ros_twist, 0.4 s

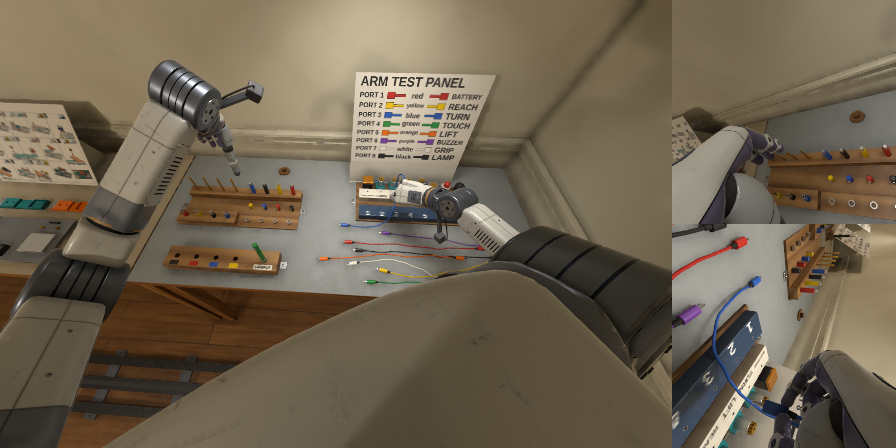R 456 -470 135, 60 -49 -63, 59 81 -8, 1, tips 18 36 106, 19 58 108, 7 45 62, -10 42 56, -22 41 51. L 625 -13 356, 0 0 -100, -100 0 0, 96, tips 15 12 123, 21 -106 124, 4 -106 125, -13 -107 122, -28 -104 102. Base. Camera 112 -32 742, 48 -25 -84, -46 -89 0

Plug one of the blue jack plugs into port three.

right_twist: {linear: {x: 0.040, y: -0.013, z: -0.057}, angular: {x: 0.02, y: -0.40, z: 0.00}}
right_gripper: {position: 0.000}
right_thumb: {thumb_x: 0.000, thumb_y: 0.000, thumb_z: 0.000}
right_index: {index_x: 0.000, index_y: 0.000, index_z: 0.000}
right_middle: {middle_x: 0.000, middle_y: 0.000, middle_z: 0.000}
right_ring: {ring_x: 0.000, ring_y: 0.000, ring_z: 0.000}
right_little: {little_x: 0.000, little_y: 0.000, little_z: 0.000}
left_twist: {linear: {x: 0.000, y: 0.000, z: 0.000}, angular: {x: 0.00, y: 0.00, z: 0.00}}
left_gripper: {position: 0.096}
left_thumb: {thumb_x: 0.000, thumb_y: 0.000, thumb_z: 0.000}
left_index: {index_x: 0.000, index_y: 0.000, index_z: 0.000}
left_middle: {middle_x: 0.000, middle_y: 0.000, middle_z: 0.000}
left_ring: {ring_x: 0.000, ring_y: 0.000, ring_z: 0.000}
left_little: {little_x: 0.000, little_y: 0.000, little_z: 0.000}
cmd_vel: {linear: {x: 0.000, y: 0.000}, angular: {z: 0.000}}
